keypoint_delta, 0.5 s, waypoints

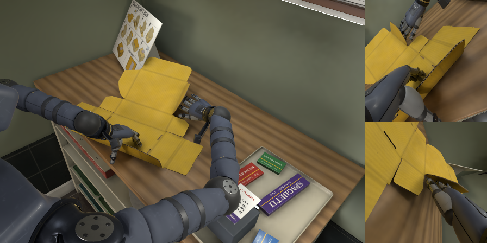R 89 753 879, 20 82 53, -76 -21 61, 28, tips 56 104 74, 27 143 97, 1 151 101, -17 148 94, -40 123 85. L -180 755 694, 0 100 1, -68 0 -73, 96, tips 15 12 123, 21 -105 124, 4 -99 126, -12 -107 122, -28 -104 102. Base. Camera 1653, 2 66 75, 100 -3 0

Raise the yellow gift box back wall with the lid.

R479484482498507487491508493t501500499i500500500m508507494r500497503l500500500 L503512503492494489494507487t500500500i500500500m505487499r500500500l500500501 B500500500
